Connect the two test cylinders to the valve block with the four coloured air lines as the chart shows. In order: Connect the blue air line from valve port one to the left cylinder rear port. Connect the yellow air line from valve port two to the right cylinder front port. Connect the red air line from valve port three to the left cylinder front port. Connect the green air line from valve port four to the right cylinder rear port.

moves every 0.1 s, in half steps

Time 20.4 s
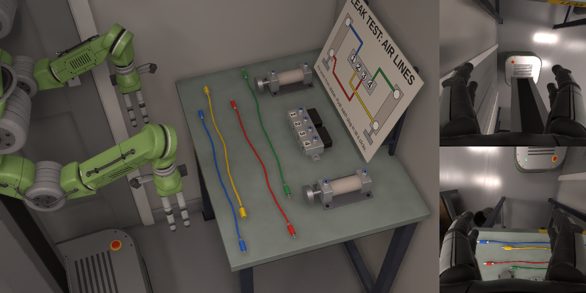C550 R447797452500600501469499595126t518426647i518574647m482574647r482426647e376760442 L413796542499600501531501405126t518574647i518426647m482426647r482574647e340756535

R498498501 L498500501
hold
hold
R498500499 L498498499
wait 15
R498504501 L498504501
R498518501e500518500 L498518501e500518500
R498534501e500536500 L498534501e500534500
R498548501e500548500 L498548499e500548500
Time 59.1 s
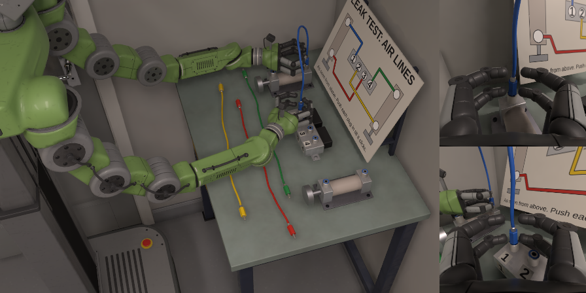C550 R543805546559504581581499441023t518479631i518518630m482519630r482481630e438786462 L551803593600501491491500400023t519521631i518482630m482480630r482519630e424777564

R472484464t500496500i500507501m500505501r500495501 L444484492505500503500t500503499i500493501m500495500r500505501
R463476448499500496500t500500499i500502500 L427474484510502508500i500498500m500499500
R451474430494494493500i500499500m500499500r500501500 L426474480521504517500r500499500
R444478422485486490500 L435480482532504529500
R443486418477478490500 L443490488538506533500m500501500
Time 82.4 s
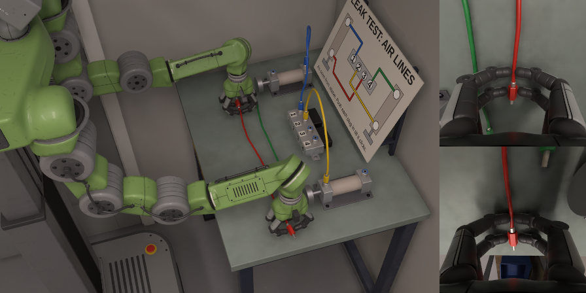C550 R526829449501600500595499530002t519490632i518508632m482516630r482484630e449778440 L494828562501600500402501480003t519510632i518491632m482484630r482516631e419763542

R499458519508508492500t500514490i500479484m500479488r500521488 L504464501498488486500t500490492i500517488m500517491r500483491
R502444531519516485500t500518487i500473478m500474482r500526482 L506454509497478474500t500483486i500525479m500525484r500475483
R504444538528522480500 L506456515495470466500t500482487i500526479m500524484r500475483
R504454540533526477500t499517487m500477484 L507464517492468461500t500482487i500526479
R506462548538526478500 L511470518487468460500m500524483
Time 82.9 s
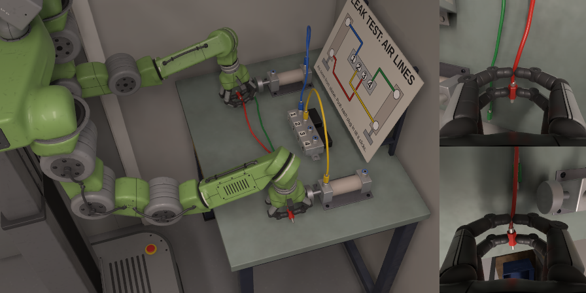C550 R527817457516597517597482514000t519491630i518507630m482511628r482487629e443778439 L496819564524597499410522461000t519509630i518493630m482487629r482513630e409764541

R510466553540526479500 L513470519485468460500r500475482
R515464558540524479500 L516468521485468460500
R516466562540524481500i500474480 L516468521483470461500
R515466566543522482500 L517466525479472460500
R514466569545522484500 L517466526477472459500
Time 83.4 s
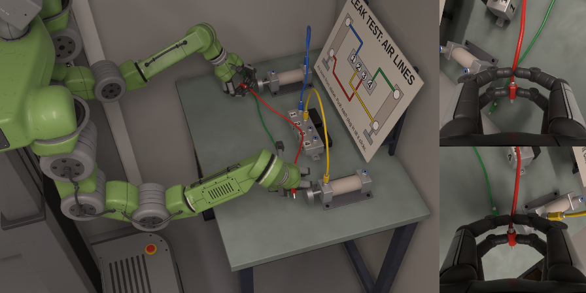C550 R532807473538582544592466482000t518491630i518507630m482511628r482487629e435782438 L502810570557582496437541434000t519508630i518493630m482487629r482513630e397768540

R516468570545522484500 L519468526477474461500
R518472574546520486500r500526482 L523470523475476461500
R518474576546518486500 L525470522473478460500
R516476576548516487500 L525472522471478460500
R516480574548514487500t501517487 L525474522469480461500
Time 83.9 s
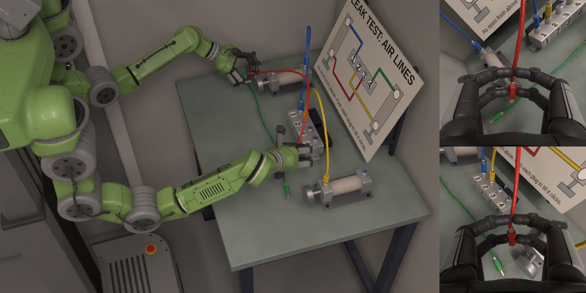C550 R537799493556554563583470453000t518491630i518506630m482511628r482486630e429787440 L509802576583556495468539414000t519508630i518493631m482487629r482513630e392773539

R517482572549512489500 L525474522469484461500m500525483
R519488572551510489500 L525478522467486461500
R523492571551508491500 L525482522465488460500i500527478
R524496568551506491500 L524484521465490460500
R524500568549504491500 L525484518467492461500
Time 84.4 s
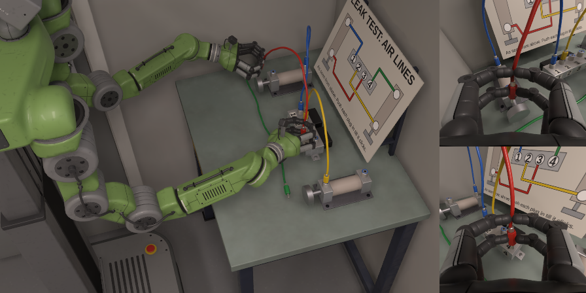C550 R543795510564522574577487438000t519491630i518507630m482511628r482486630e429791443 L516796581596526494489520403000t519508630i518493631m482488629r482512630e393779541

R526512566538504494500i500473479 L525490516470494465500
R528518559526504495500m500477484 L526496514474496472500
R522520546 L528506511483498482500
R514520531 L529510507494500491500
R507512517 L517506502499500496500
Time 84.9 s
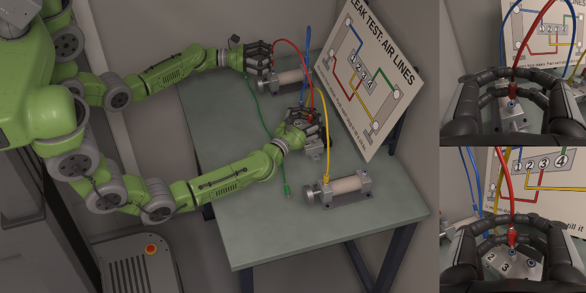C550 R550799526566501575575500434000t519491630i518507630m482511628r482486630e436791449 L524795586600501495495500400000t519508630i518493631m482488629r482512630e399784545

hold
Li500527477r500475482
hold
Rt500518487
hold
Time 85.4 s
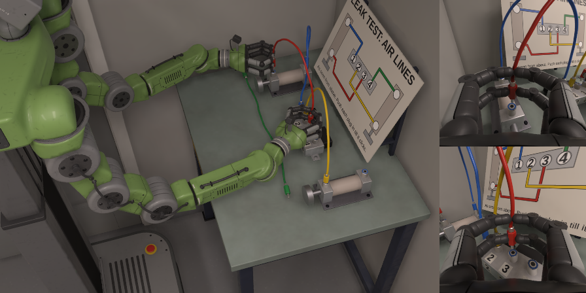C550 R550799526566501575575499434000t519491630i518507630m482511628r482486630e437791450 L525795586600500495495500400000t519508630i518493631m482488629r482512630e399784546

L499500498
Rr500527481
L499498496
Ri500473478
hold
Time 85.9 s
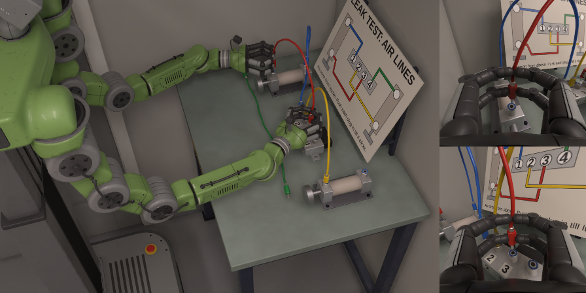C550 R550799527566501575575499434000t519492631i518507631m482511628r482486630e437791450 L525796585600500495495500400000t519508630i518493631m482488629r482513630e399784545

hold
R498502499 L496500499
R499508496 L494504502
R499512496 L494510502
R497516497 L496514499
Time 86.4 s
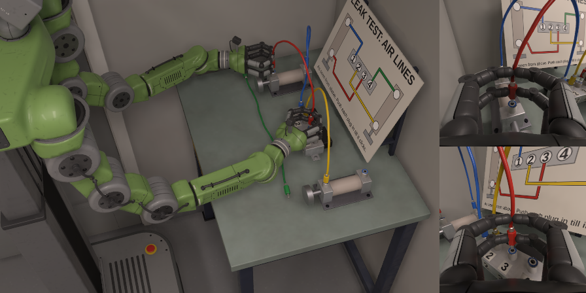C550 R550801526566501575575499434000t519492631i518507631m482511628r482486630e437791450 L525797586600500495495500400000t519508630i518493631m482488629r482513630e399785546

R498520499 L498518499
R499520498 L498520499
R499520498 L497522497
R499526498 L497526497
R499526498r500527480 L497528497
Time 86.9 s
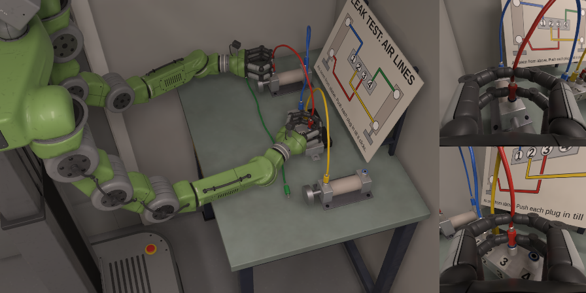C550 R550805526566500575575499434000t519492631i518507631m482510629r482486631e439791450 L524800586600499495495501400000t519508630i518493631m482488629r482512630e400786546

R498530499 L497532497
R499532498 L497536497
R499532498 L497536497
R498528499499500502500t500518486 Lm500526482
R498526499 Lr500475481
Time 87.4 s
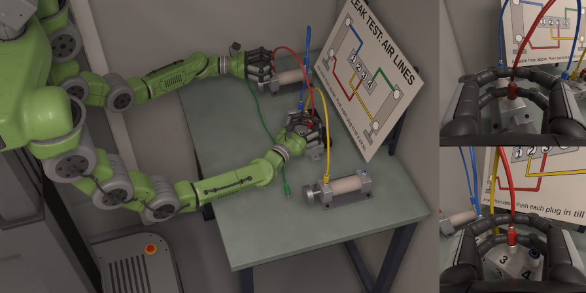C550 R550806526566499575575499434000t519492631i518507631m482510629r482486631e440791451 L524802586600499495495501400000t519508630i518493632m482487630r482512630e401787546

R498520499m500477483 L499522496
R499512498 L499516496
R498506499 L499510496
R498500499 L499504498
hold
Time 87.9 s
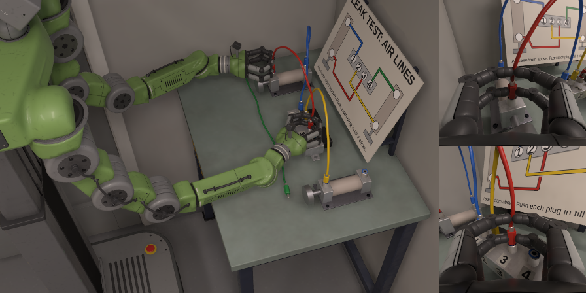C550 R550806526566501575575499434000t519492631i518507630m482510629r482486631e439791450 L525802586600500495495501400000t519508630i518493632m482487630r482512630e400787546

R498498499
L497504497
hold
L497502497
R498496499 L497498497
R498494499 L497494497
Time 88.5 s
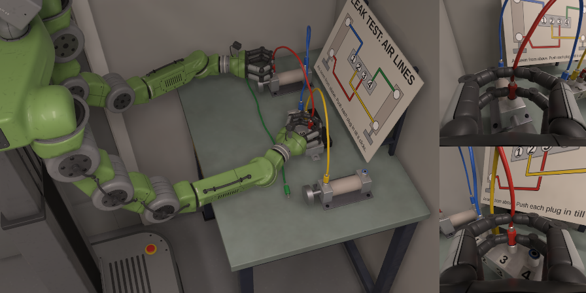C550 R550806526566501575575499434000t519492631i518507630m482510629r482486631e438791450 L525802586600501495495500400000t519508630i518493632m482487630r482512630e400786546

L497492497
hold
hold
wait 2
Rt500516488i500476482m500479486r500525483 L497496497t500485489i500524480m500523484r500477484
R498496499t500505494i500490492m500491494r500513492 L497498497t500496495i500510490m500512492r500489492
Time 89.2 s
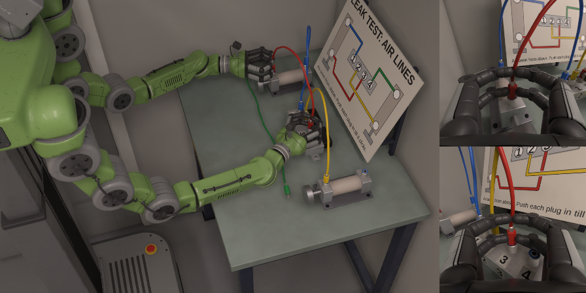C550 R550806526566501575575499434000t519491631i518507630m482510629r482486631e438791450 L525802586600501495495500400000t519508630i518493632m482487630r482512630e399786546

R497498497t500492498i500508498m500506500r500498498 Lt500509500i500492497m500497499r500504499
R495496495t500487500i500515500m500511502r500492500 L495498497t500514502i500485499m500491501r500510501
R491496488t500486500i500517500m500513502r500491500 L485498498t499515502i500484499m500490501r500511501
R482496478t500492501i500512502m500509502r500491501 L473494499501500502500t499508501i500489501
R469490463494500502500t500498500i500504501m500503501r500497501 L458490497506502509500t500502500i500496501m500497501r500503501
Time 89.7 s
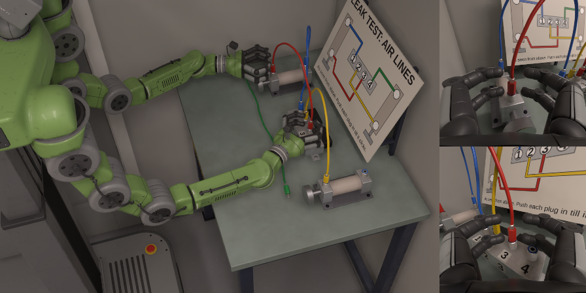C550 R548805524566501575575499434029t519477630i518523630m482522630r482478630e436792449 L521801585600502495495501400029t518523631i518478630m482478630r482522630e397787545

R459482453488498503500 L448486493517502516500t500499500
R459482453474496505500 L455490493526502526500r500499500
R466486457461496508500 L467496499534504534500i500501500
R473492462456496512500 L474500505535508538500
R476498463454496512500e492490494 L477504506535510540500
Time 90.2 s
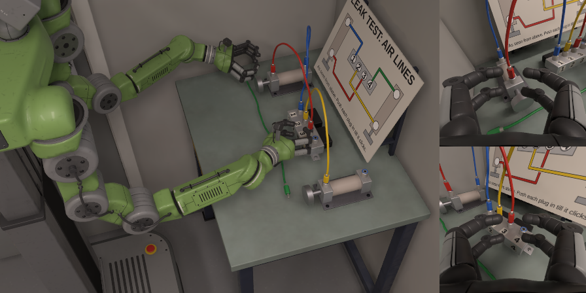C550 R539803512563527573577486438028t519478630i518522631m482522631r482478631e426792443 L511801585595530495487524404028t518522631i518478631m482478631r482522631e391781541

R476500463454494512500e501494498 L476506504535512540500
R473502462452492515500e508486500 L474508503534514541500e505484503
R473504460454490514500e509488502 L475508507531518539500e518472514
R473506460454486514500 L475508509531520539500
R473510460455484516500 L475512509529522540500
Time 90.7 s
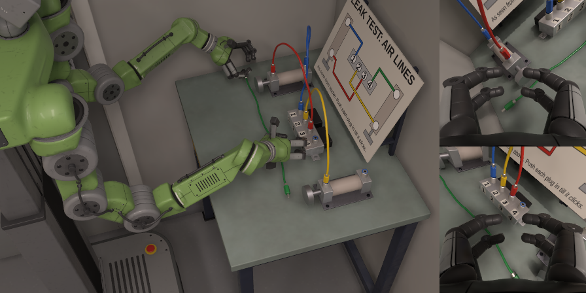C550 R532805502553561559584472454028t519478630i518522631m482522631r482478631e427790443 L504804587578562495461542418028t518522631i518478631m482478631r482522631e394774543

R473512460455484518500 L475512509527522540500
R473512462457484518500 L476512511527524540500
R474510463458482520500 L477514508525526541500
R476510465458480520500 L479514506521528542500
R477512469460478521500 L479516506519530540500
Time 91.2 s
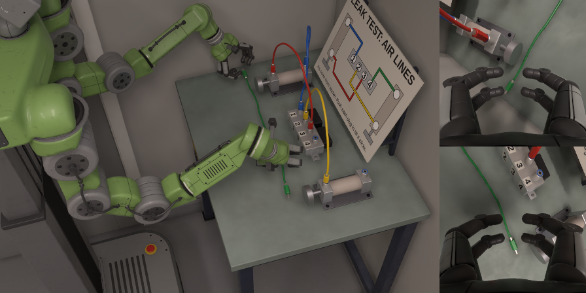C550 R526808492536584540593472475028t519478630i518522631m482522631r482478631e434784445 L498808590553585497433540438028t518522631i518478631m482478631r482522631e403768548

R478514471461478523500 L483516507519532540500
R478514473461476525500 L483518507517532541500
R481514474463476524500 L486516508513532540500
R481516476465476526500 L486516508511532541500
R482516478469480523500 L485514506508530537500
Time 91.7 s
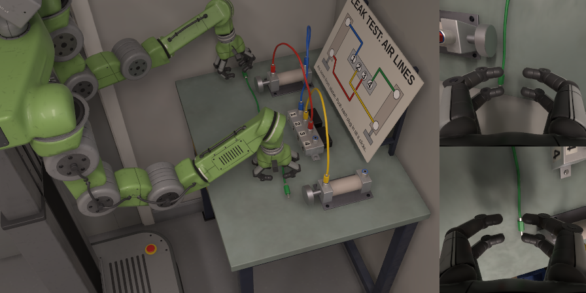C550 R521813484512598513599487501028t519478630i518522631m482522631r482478631e443776450 L493813592518598499408517466028t518522631i518478631m482478631r482522631e416760553

R485516481474482519500 L486516504506524530500
R485520481483488515500 L486518504503516520500
R487522483490494509500 L486520504501510512500
R491516488 L490512501502506506500
L496502499501502502500
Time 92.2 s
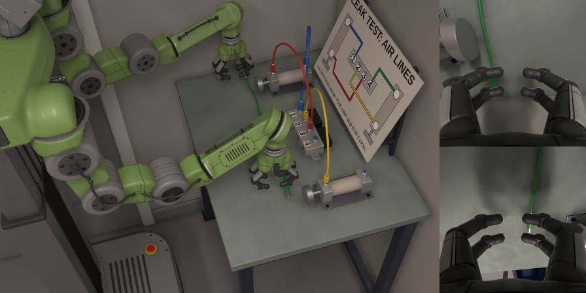C550 R518819479501600500599499511028t519478630i518522631m482522631r482478631e446774452 L490818594501600500402501480028t518522631i518478631m482478631r482522631e422758555

hold
hold
B501500500
B508501499
B518503499
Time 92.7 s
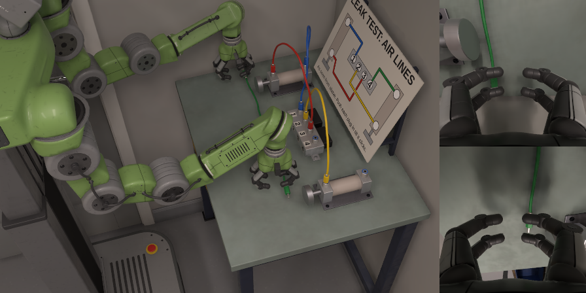C550 R519818479501600500599499511028t519478630i518522631m482522631r482478631e447774452 L491818594501600500402501480028t518522631i518478631m482478631r482522631e424758556

B526504498
B526504499
B517502499
hold
hold
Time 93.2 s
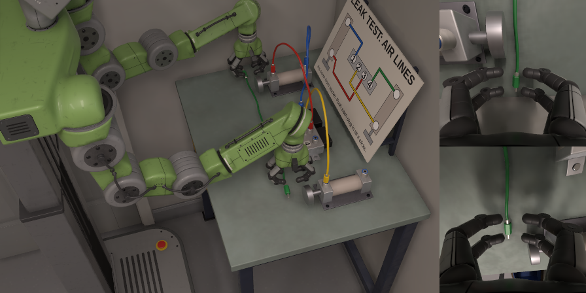C550 R529820483500600500599500511028t519478630i518522631m482522631r482478631e456774456 L502819598500600499402500480028t518522631i518478631m482478631r482522631e433758559

hold
hold
hold
hold
L504504501
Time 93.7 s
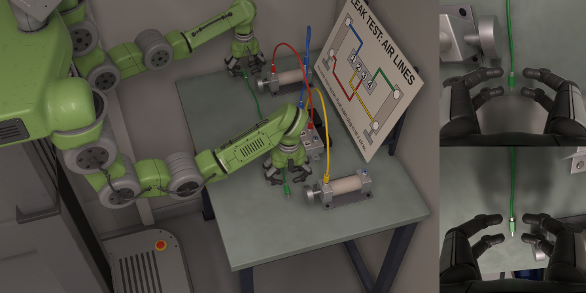C550 R527819483501600500599499511028t519478630i518522631m482522631r482478631e456774456 L500818597501600500402501480028t518522631i518478631m482478631r482522631e433758559

hold
hold
hold
R492518500 L496520501
R492540502 L497542505502500499500
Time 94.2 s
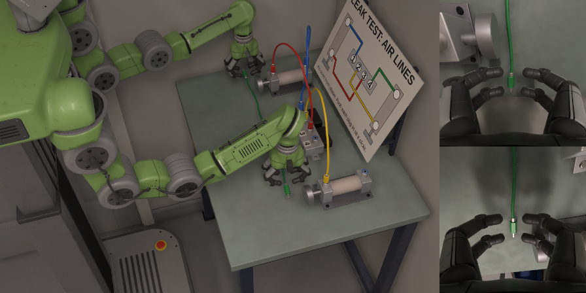C550 R526821483501600500599499511028t519478630i518522631m482522631r482478631e455774455 L500821597501600500402501480028t518522631i518478631m482478631r482522631e432758559

R495546503 L499548502
R499536502 L499536498
R498524499 L497522497
R497512497 L495512497
R497504497 L496504499
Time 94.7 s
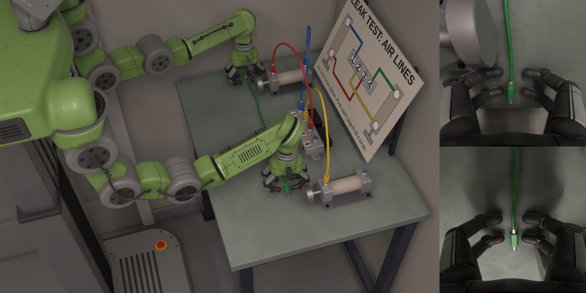C550 R526828483501600500599499511028t519478630i518522631m482522631r482478631e454778455 L500828598501600500402501480028t518522631i518478631m482478631r482522631e432762559

hold
hold
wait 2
Rt500505500i500497500m500497500r500503500 Lt500498500i500503500m500503500r500497500
Rt500507500i500495500m500495500r500505500 Lt500495500i500505500m500505500r500495500
Ri500495500m500495500r500505500 Li500505500
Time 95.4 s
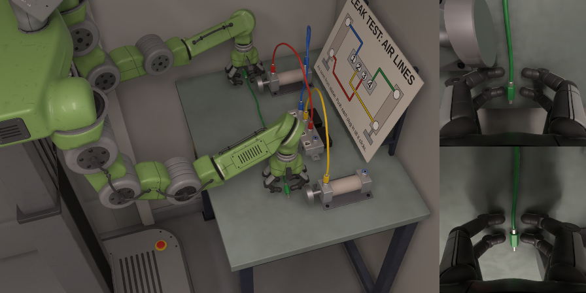C550 R526829483501600500599499511020t519483631i518519631m482519631r482481631e454778455 L500829598501600501402501480022t518519631i518481631m482481631r482519631e432762559

Ri500495500m500495500r500505500 L499500498t500496500i500505500m500505500r500495500
Rt500502500i500495500m500495500r500505500 Lt500497500i500505500m500505500r500495500
Ri500495500m500495500r500505500 Li500505500m500505500r500495500
Rt500502500i500495500m500495500r500505500 L498500499t500497500i500505500m500505500r500495500
Rt500503500i500495500m500500499r500500499 Lt500497500i500505500m500499500r500501500
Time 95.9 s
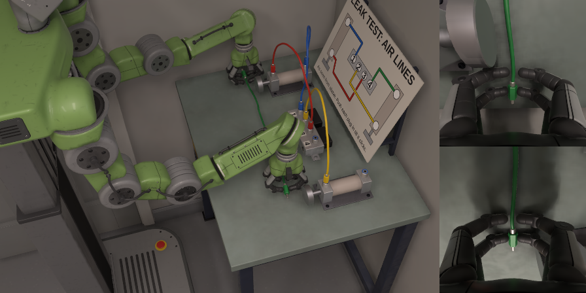C550 R526829483501600500599499511009t519486631i518512631m482514632r482486632e454778455 L500828598501600501402501480010t518514631i518488631m482486631r482514631e432762559

Rt500504500i500495500m500500499r500500499 Lt500496500i500505500m500499500r500501500
Rt500504500i500495500 Lt500496500i500505500
Rt500504500i500495500 Lt500496500i500505500
Rt500504500i500495500 Lt500496500i500505500
Rt500504500i500494500 Lt500496500i500506500
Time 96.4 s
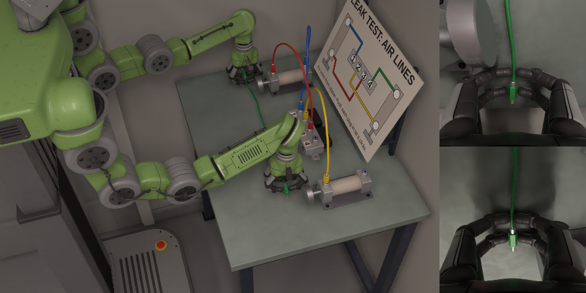C550 R526829483501600500599499511001t519490632i518508632m482515631r482485631e454778455 L500828598501600501402501480003t518511632i518492632m482485631r482516631e432762559

Rt500505499i500496499 Lt500497498i500506497m500505498r500495498
Rt500507494i500488492m500489494r500511494 Lt500490493i500516489m500516491r500484491
R498502499t500514489i500478483m500479487r500521487 Lt500484487i500525480m500525483r500475483
Rt500519484i500472475m500473481r500527481 Lt500482486i500527477m500526481r500474481
R498502499t499517487i500475480m500478486r500523486 Li500526479r500475483
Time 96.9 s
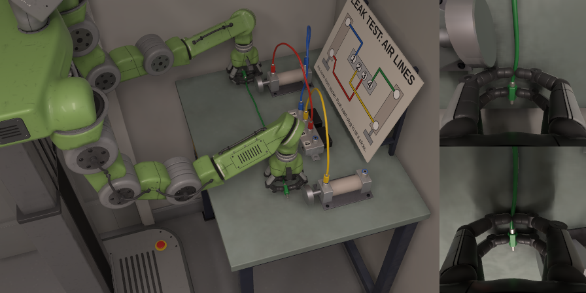C550 R526828483501600500599499511000t519492631i518507631m482512629r482487629e454778455 L500829598501600501402501480000t518510630i518494630m482487629r482512629e432762559

Ri500475480m500477485r500523485 Lt500485489i500522483m500522486r500479487
Ri500474479r500524484 Lt501487491i500520486m500519489r500482490
Rt500517487m500476484 Li500520485
R498500501t500517486i500473478m500475483r500525483 L498500499i500519486m500518490r500483490
R497492503 L499490498t500490494i500515490m500515493r500486493
